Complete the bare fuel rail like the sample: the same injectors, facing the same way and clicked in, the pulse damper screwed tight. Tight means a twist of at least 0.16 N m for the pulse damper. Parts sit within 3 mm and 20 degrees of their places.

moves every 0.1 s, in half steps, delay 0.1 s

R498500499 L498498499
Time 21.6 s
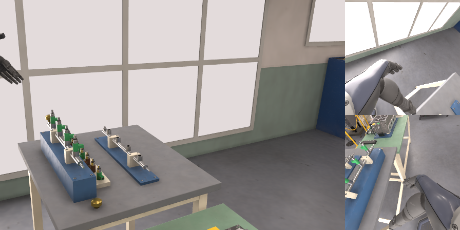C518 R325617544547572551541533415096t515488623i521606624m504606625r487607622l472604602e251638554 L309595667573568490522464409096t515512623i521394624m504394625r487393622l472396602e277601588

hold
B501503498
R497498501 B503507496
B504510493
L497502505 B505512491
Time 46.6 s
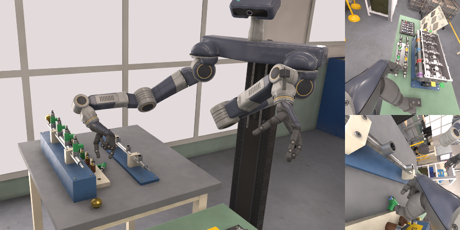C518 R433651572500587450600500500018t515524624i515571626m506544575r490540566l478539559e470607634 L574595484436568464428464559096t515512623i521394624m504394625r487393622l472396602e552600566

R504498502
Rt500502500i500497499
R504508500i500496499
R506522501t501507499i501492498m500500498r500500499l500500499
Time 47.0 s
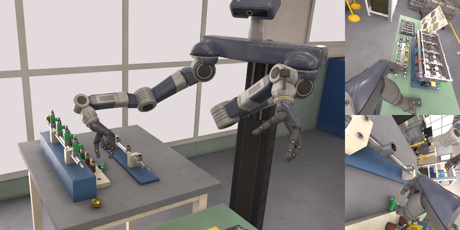C518 R433651572500586450600500500017t515524624i515569625m506544575r490540566l478539559e470607634 L574595484436568464428464559096t515512623i521394624m504394625r487393622l472396602e552601567

R506526501t500503500i500497500m500500499r500500501l501500500
R504524500502500501500t500503500r500501500
R503522499t499498501i499503501m500500501r500500501l500500501
R502520501t500501500i500499500
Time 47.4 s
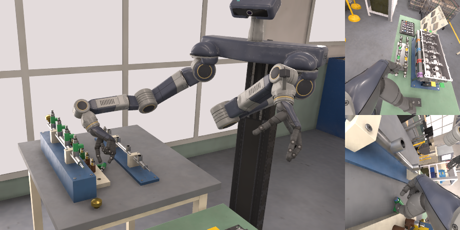C518 R433658572500587450600500500011t515528624i515566625m506543574r490540566l479539559e470609633 L574595484436568464428464559096t515512623i521394624m504394625r487393622l472396602e552601567

R504512502t500500501i499500500
Rt500504499i500497499
Rt499500500i499500500
Rt500499500
R503498499t500500501
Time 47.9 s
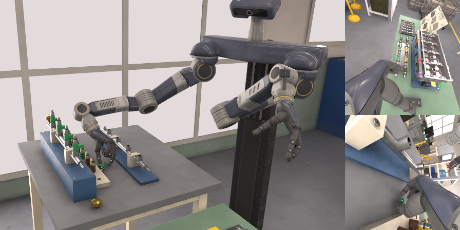C518 R434660572500587450600500500011t515529624i515566625m506543574r490540566l478539560e471609633 L574595484436568464428464559096t515512623i521394624m504394625r487393622l472396602e552600567

Rt500504500i500496500
Rt500506500
Rt500506499i500495500
Rt500505500i500496500
Rt500504500i500495500
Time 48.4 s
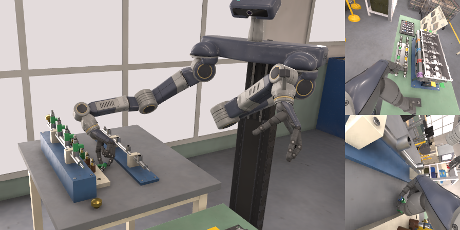C518 R433660572500587450600500500004t515534624i515562625m506543574r490540566l478539560e471609632 L574595484436568464428464559096t515512623i521394624m504394625r487393622l472396602e552601567

Rt500501499i500498499
Rt501507497i501493497m500500498r500500498l501500499
Rt501512495i502488495m500500497r500500497l501500497
Rt502514495i502488496
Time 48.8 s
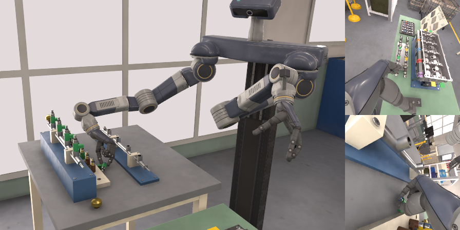C518 R433660572500587450600500500002t515535624i516560625m506544573r490540565l479539559e471609632 L574595484436568464428464559096t515512623i521394624m504394625r487393622l472396602e552601567

Rm500500497r500500497l501500497
Rm500500497r500500497l501500498
Ri502488496m500500497l500500498
Rm500500497r500500497l500500498
hold
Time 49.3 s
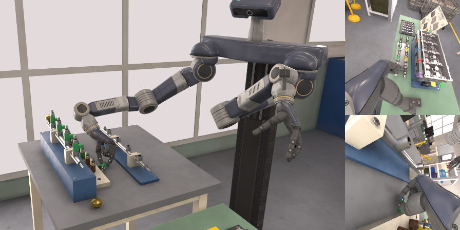C518 R433660572500587450600500500001t515536624i516560625m506544569r490540561l479539555e471609632 L574595484436568464428464559096t515512623i521394624m504394625r487393622l472396602e552601567

Rt501512496m500500497r500500497l500501498
R505486503
R509470505m500500497r500501498l500501498
R511460506
R511458506
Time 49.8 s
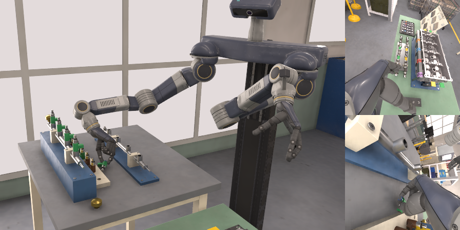C518 R434657572500587451600500500001t515536624i516560625m507544565r490540558l479540553e471609634 L574595484436568464428464559096t515512623i521394624m504394625r487393622l472396602e552600567

R509470505m500501498r499501499l500501499
hold
hold
R507494499498518499500r500502499
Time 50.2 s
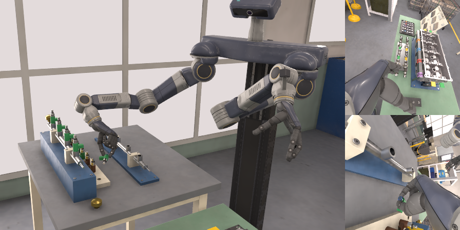C518 R435651573500587450600501500001t515536624i516560625m507545563r490541557l478541551e471609636 L574595484436568464428464559096t515512623i521394624m504394625r487393622l472396602e552600567

R511488501498536499500
R515484506499546502500e538544544
R518482505499552502500
R517484502497554501500
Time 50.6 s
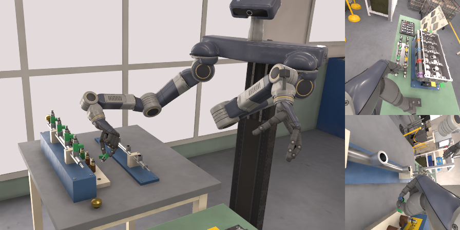C518 R436649573488587452597501477001t515536624i516560625m507545563r490543556l478542551e477616642 L574595484436568464428464559096t515512623i521394624m504394625r487393622l472396602e552600567

R515484501497556501500
R515486501500556500500
R513490500498556499500
R511494497497556501500
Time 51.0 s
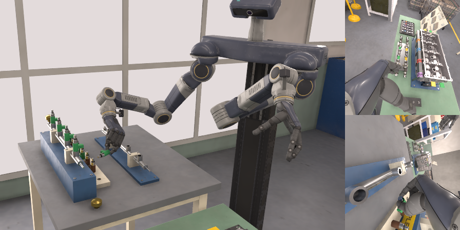C518 R439646574468586460579501439001t515536624i516560625m507545563r490543556l478542551e490627648 L574595484436568464428464559096t515512623i521394624m504394625r487393622l472396602e552600567

R511496497499556502500
R509500496499556502500
R508502493499556502500e550526490
R506506492501554503500
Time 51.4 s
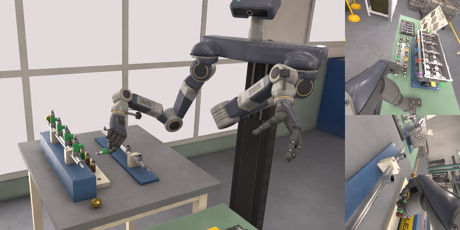C518 R440646574452585479540500408001t515536624i516560625m507545563r490543556l478542551e506637646 L574595484436568464428464559096t515512623i521394624m504394625r487393622l472396602e552601567

R505508491501554503500
R504510488499556502500
R504510488499556502500
R503512490501556503500
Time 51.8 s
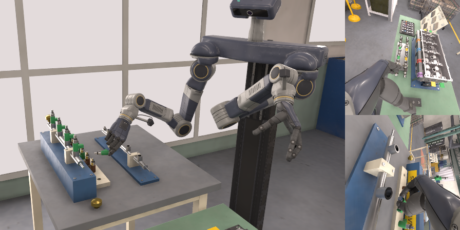C518 R440647572447585498504500400001t515536624i516560625m507545563r490543556l478542551e513640642 L574595484436568464428464559096t515512623i521394624m504394625r487393622l472396602e552601567

R501514489501556503500
R499514488501556503500
R498514490501556503500
R497512492501556503500
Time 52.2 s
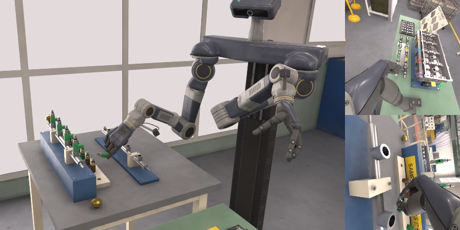C518 R439651571451584521461501408001t515536624i516560625m507545563r490543556l478542551e516641638 L574595484436568464428464559096t515512623i521394624m504394625r487393622l472396602e552601567

R499512493499554502500
R498510495499542502500
R500510496499528502500
R502514496500514500500
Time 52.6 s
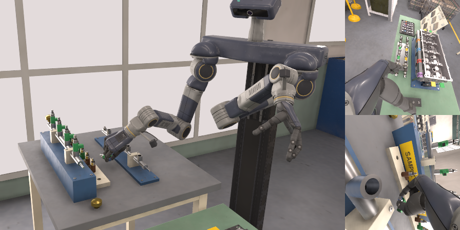C518 R439654570461584538429500429001t515536624i516560625m507545563r490543556l478542551e510640632 L574595484436568464428464559096t515512623i521394624m504394625r487393622l472396602e552601567

R501518498
R500520500e499500506
R503518499
R504510502
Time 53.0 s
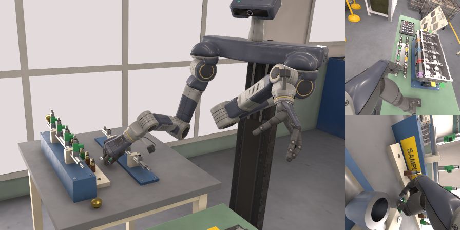C518 R439658569464584541425500434001t515536624i516560625m507545563r490543556l478542551e509639632 L574595484436568464428464559096t515512623i521394624m504394625r487393622l472396602e552601567

hold
R502498501
hold
Rt501509497i501491497
Rt500503499i500497499
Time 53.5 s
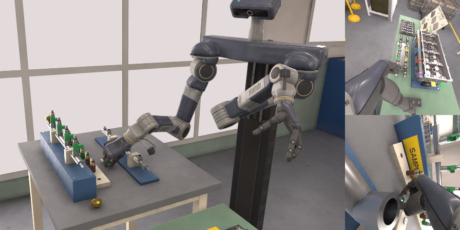C518 R439659569464584541425500434001t515536624i516560625m507545563r490543556l478542551e509640632 L574595484436568464428464559096t515512623i521394624m504394625r487393622l472396602e552601567

Rt500499500i500501500
Rt500498500i500502500
Rt500497500i500503500
Rt500496500i500504500
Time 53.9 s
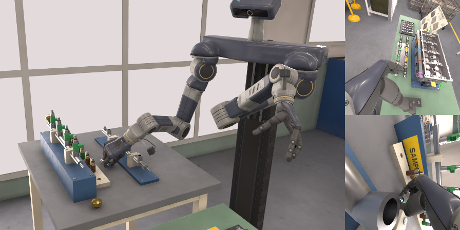C518 R439659569464584541425500434004t515534624i516562625m507545563r490543556l478542551e509640632 L574595484436568464428464559096t515512623i521394624m504394625r487393622l472396602e552601567

Rt500493500i500506500m500499505r500498504l500499501
Rm500499504r500499503l501498505
Rt500495500m500498508r500498507l500499504
Ri499501500m500499507l500499503
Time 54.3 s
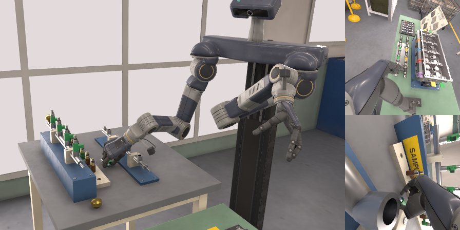C518 R439659569464584541425500434013t515527624i516568625m507544567r490542559l479540554e509640632 L574595484436568464428464559096t515512623i521394624m504394625r487393622l472396602e552601567

Rt500499501m500500506r500500504l500500502
Rr500500502
Rr500500502l500500502
Rm499500501
Rr500500502l500500502
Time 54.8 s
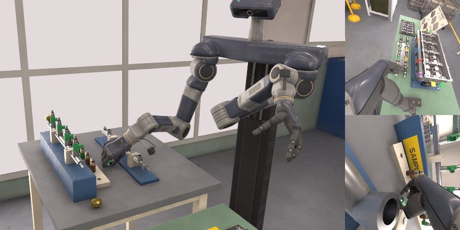C518 R439659569464584541425500434015t515526625i515568625m506543573r490541565l478540558e509640632 L574595484436568464428464559096t515512623i521394624m504394625r487393622l472396602e552601567

R502498501498500499500t500496500i500504501
R501492503489500490500l501500501
R500482504479500480500i500503500
R496474507466500469500l501499501
R493470510457498462500
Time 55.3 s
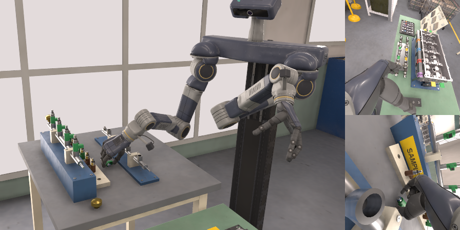C518 R439658569471589534425500433020t515522625i515572626m506543574r490541566l479540559e509639633 L574595484436568464428464559096t515512623i521394624m504394625r487393622l472396602e552601567

R488472514454498458500
R485478519453500455500
R482484522453500455500
R478490525452498457500
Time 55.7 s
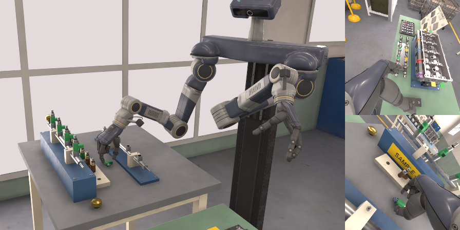C518 R437653571501600500426501433020t515522625i515572625m506543574r490541566l479539560e506638635 L574595484436568464428464559096t515512623i521394624m504394625r487393622l472396602e552601567

R474494529452498457500
R474496529454500458500
R478496525462500465500
R485498519471500474500e478488511
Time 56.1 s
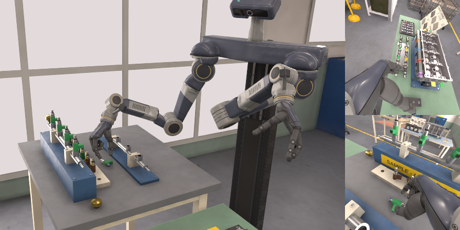C518 R432651576535586462427501432020t515522625i515572625m506543574r490541566l479539560e499635637 L574595484436568464428464559096t515512623i521394624m504394625r487393622l472396602e552601567

R493498510484500487500
R500498504495500497500
hold
hold
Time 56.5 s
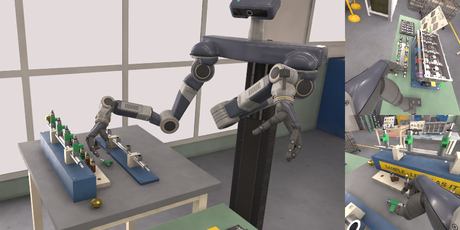C518 R430651578543578454427500432020t515522625i515572625m506543574r490541566l479539560e498634638 L574595484436568464428464559096t515512623i521394624m504394625r487393622l472396602e552601566

R504514500501502498500t500506500i500496500
R504528500
R504530500i500496500
R503524499i500499500
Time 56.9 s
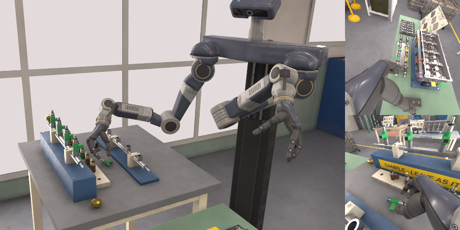C518 R431654578543577454426501432015t515526625i515570625m506543574r490541566l479539560e499635638 L574595484436568464428464559096t515512623i521394624m504394625r487393622l472396602e552601566

R503520499t501506498i501494499m500500499r500500499l500500499
R502518501t501502499i500498499m500501500l500501500
R504510502t501507498i501493498m500500499r500500498l500501499
R504502500t501509498i501491498m500500497r500500497l500500497
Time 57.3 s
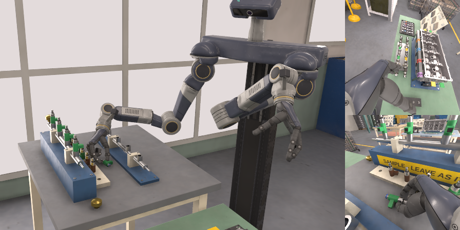C518 R431659578543578454426501432008t515531624i516565625m506543573r490541566l479539559e500636638 L574595484436568464428464559096t515512623i521394624m504394625r487393622l472396602e552601566

Rt501511497i501489497l501500497
Rm500500497r500500497
Rt500506499i500494499m500500497r500500497l501501498
Rt500505499i500495499m500500497l500500498
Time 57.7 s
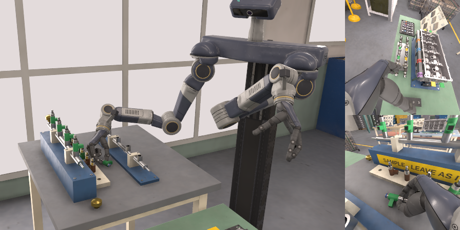C518 R431660578543578454426501432002t516535623i516561624m506543570r490540562l479539556e500636638 L574595484436568464428464559096t515512623i521394624m504394625r487393622l472396602e552601566

Rm500500497r500500497l500500498
Rt500506499i501494499m500500497l500500498
Rm500500497r500501497l500501498
Rm500500497l500501498
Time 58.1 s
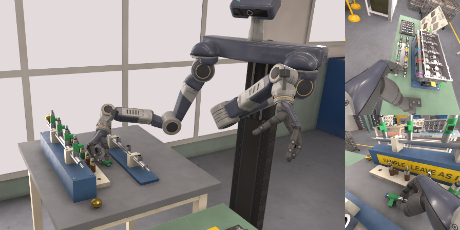C518 R431660578543578454426501432003t516535623i516561624m506543566r490540560l479540554e500636638 L574595484436568464428464559096t515512623i521394624m504394625r487393622l472396602e552601567

Rt500507498m500501498l500501498
R502498501r499501498
R503484499
R503468499
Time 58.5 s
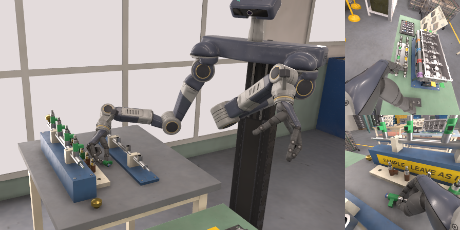C518 R431659578543578454426501432003t515535624i516562625m506544563r490542557l478541551e500636638 L574595484436568464428464559096t515512623i521394624m504394625r487393622l472396602e552601567

R502460501
R502458501
R502458501
R502464501
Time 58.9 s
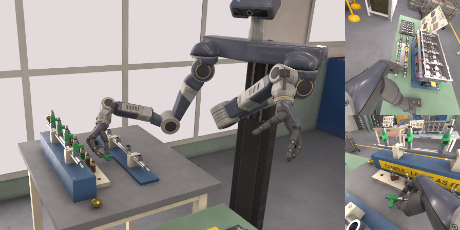C518 R431651578543578454426500432003t515535624i516562625m506544563r490542556l478541551e499635638 L574595484436568464428464559096t515512623i521394624m504394625r487393622l472396602e552601566

R504478500
hold
hold
hold
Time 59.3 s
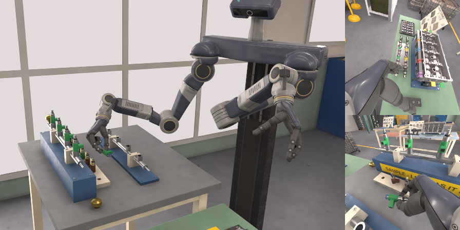C518 R431648578543578454426501432003t515535624i516562625m506544563r490542556l478541551e497634638 L574595484436568464428464559096t515512623i521394624m504394625r487393622l472396602e552601566

R509486509511504510500
R513476518522506518500
R518474523527506521500
R518474523527506521500
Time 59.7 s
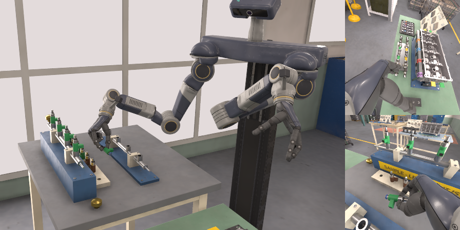C518 R432645580534586462424501435003t515535624i516562625m506544563r490542556l478541551e499635639 L574595484436568464428464559096t515512623i521394624m504394625r487393622l472396602e552601566

R517474520527506521500
R517476520529506522500
R516476522529506522500
R518474521527506521500e498498508
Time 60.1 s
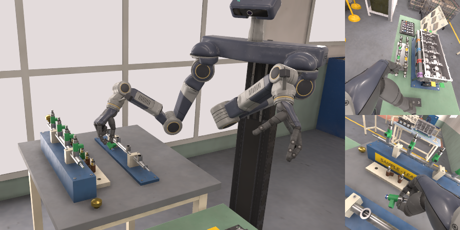C518 R435640586517597481421502439003t515535624i516562625m506544563r490542556l478541551e501636639 L574595484436568464428464559096t515512623i521394624m504394625r487393622l472396602e552601567

R518474521527504521500
R516474522527506521500
R517476520527506521500
R517478520529506522500
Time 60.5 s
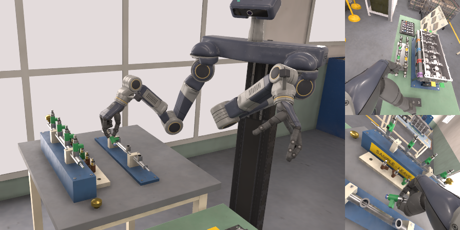C518 R437635591501600501417501444003t515535624i516562625m506544563r490542556l478541551e502636640 L574595484436568464428464559096t515512623i521394624m504394625r487393622l472396602e552601567

R517478520529506522500
R518478518527506521500
R518482518528506519500
R514484516530506520500t502506499i501493498m500501499r500501499l500501500
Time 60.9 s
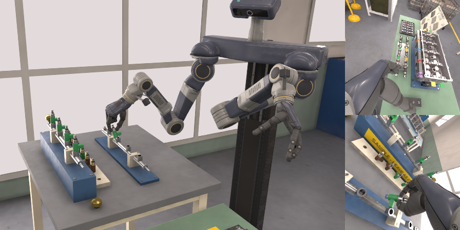C518 R440630596485596523415499448003t515535624i516562625m506544563r490542556l478541551e502636640 L574595484436568464428464559096t515512623i521394624m504394625r487393622l472396602e552601567

R513486514529506522500
R513488514527506521500
R514490516527506521500
R514492516530506520500t500507498i500492498e509504505
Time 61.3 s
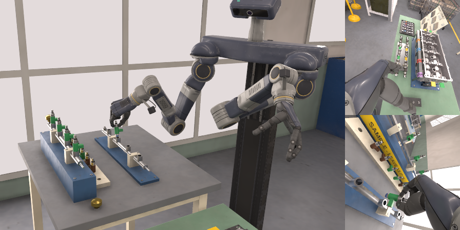C518 R442627601472585545413497452003t516535624i516561625m506545562r490543556l478542551e503637640 L574595484436568464428464559096t515512623i521394624m504394625r487393622l472396602e552601567

R511502510527506517500e509504505
R505514503522506514500e512506502
R503512499514502507500e509504500
R502502501505500503500
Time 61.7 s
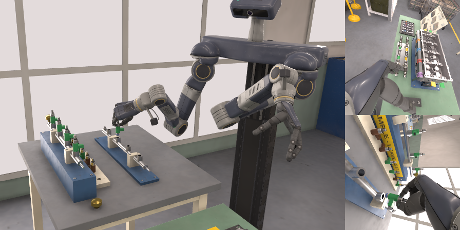C518 R443628603465571561411495454003t516535624i515561625m506545562r490543556l478542551e507638640 L574595484436568464428464559096t515512623i521394624m504394625r487393622l472396602e552601567

hold
hold
R502500501504500497500
R502502501509500496500
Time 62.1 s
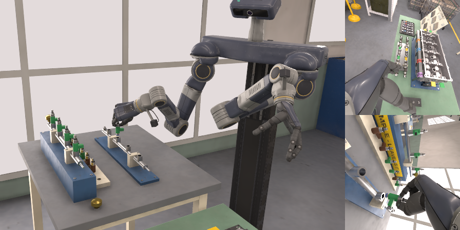C518 R443628603465570562411496454003t516535624i515561625m506545562r490543556l478542551e507638640 L574595484436568464428464559096t515512623i521394624m504394625r487393622l472396602e552601567

R503504499512498495500
R503504499509498496500
R502506501505500498500
R502510501503500499500
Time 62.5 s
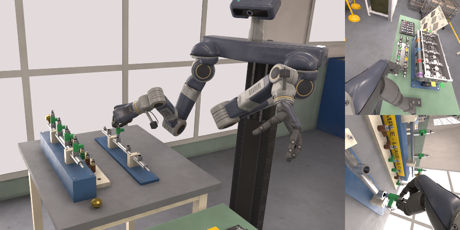C518 R443629603466567567412502453003t516535624i515561625m506545562r490543556l478542551e505638640 L574595484436568464428464559096t515512623i521394624m504394625r487393622l472396602e552601567

R504512502
R504512502
hold
Rt499507498i501492498
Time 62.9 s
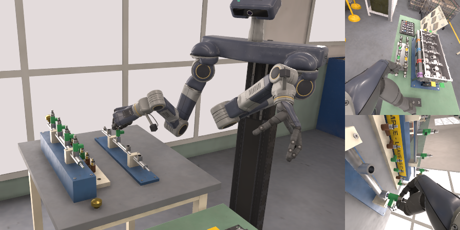C518 R443632603467566567412503453003t516535624i515561625m506545562r490543556l478542551e507638640 L574595484436568464428464559096t515512623i521394624m504394625r487393622l472396602e552601567

hold
hold
R502508501t500512496i502488496m500500501r500500501
R502516501t500515494i503484494
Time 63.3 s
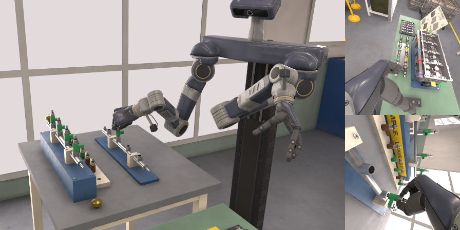C518 R443632603467566567412503453003t515535624i515561625m506545562r490543556l478542551e507639640 L574595484436568464428464559096t515512623i521394624m504394625r487393622l472396602e552601567

R504518502t501516494r500501500
R504520500i503483494
R504522502
R501522503t504515495
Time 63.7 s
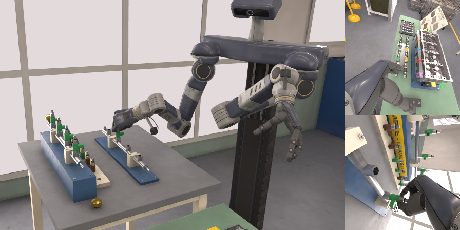C518 R443635603466566567412501453002t513536623i516561625m506545563r490543556l478542551e510640640 L575595484436568464428464559096t515512623i521394624m504394625r487393622l472396602e552601567

R501522503
Rt504516495i503484495
R498512504
R500500504
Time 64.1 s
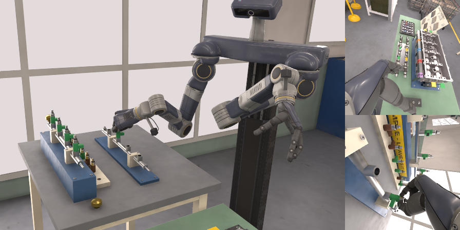C518 R443635603465565567412500453002t512536623i515561625m506545563r490543556l478542551e511640640 L575595484436568464428464559096t515512623i521394624m504394625r487393622l472396602e552601567

R500492504
R500486504
R501486503
hold
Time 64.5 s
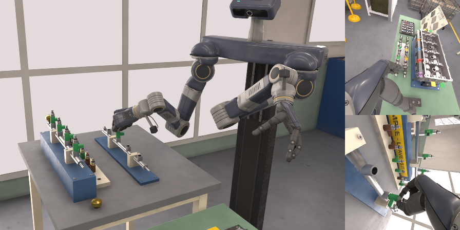C518 R443634603467566567412503453002t516535624i517560625m506545563r490543556l478542551e509639640 L574595484437568464428464559096t515512623i521394624m504394625r487393622l472396602e552601566

Rt499517494
hold
Rt499513496i501489496
R504494502t499504499i500496499
Rt500499500i500501500
R504496502t500498500i500502500
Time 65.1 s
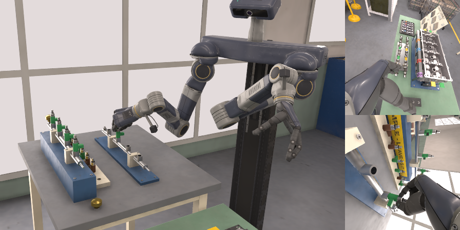C518 R443633603467566567412503453003t517535624i517560625m506545563r490543556l478542551e509639640 L574595484436568464428464559096t515512623i521394624m504394625r487393622l472396602e552600566

R504496502t500497500i500503500
R502476501496496498500t500496500i500504500e477490501
R496454503495492497500t499488500i499512500m500499505r500498503l501498503e459482501
R471456512493490496500t499487500m500500506r500499503l500499503
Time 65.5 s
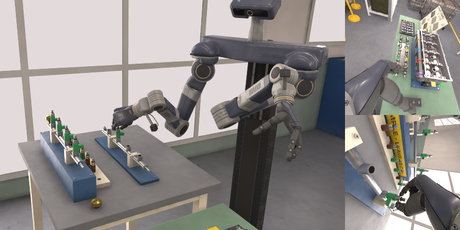C518 R443630603466567566412502452008t517531625i517564626m506545563r490543556l478542551e506638640 L574595484436568464428464559096t515512623i521394624m504394625r487393622l472396602e552601567

R442470521489488494500t499490500i499508500m500500506r500498506l500499504
R421494527489488494500i499503500m500500506r500499503l500499502
R411516528491488495500m500499505r500500502l501498504
R407524531491488495500r500500502
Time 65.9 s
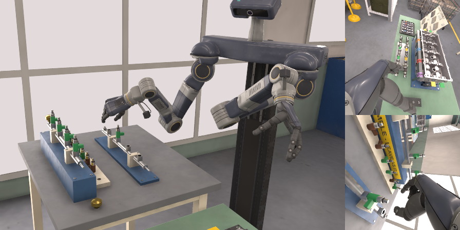C518 R431625607463573558417502445025t516519625i516575626m506545570r490541561l478540555e500635643 L574595484436568464428464559096t515512623i521394624m504394625r487393622l472396602e552601567

R407524531491488495500l501499504e481484524
R408526529491488495500m500500501r500500502l500500502e476482524
R408526529492488498500r500500502e472480519
R408526529492488498500e468476517
